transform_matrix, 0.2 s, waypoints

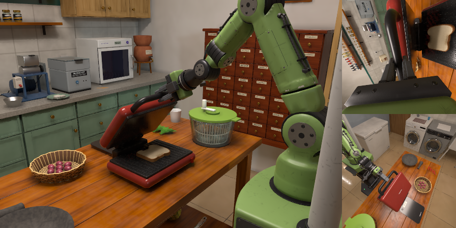R 546 -63 309, 87 -1 -50, -50 0 -87, 22. Camera -120 688 559, 60 -74 -30, -77 -64 0
matrix: -0.005 -0.501 0.865 0.546 -1.000 0.001 -0.005 -0.063 0.002 -0.865 -0.501 0.309; gripper: 0.022

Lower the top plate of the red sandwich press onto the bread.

matrix: -0.006 -0.735 0.678 0.482 -1.000 0.004 -0.004 -0.064 0.000 -0.678 -0.735 0.239; gripper: 0.016
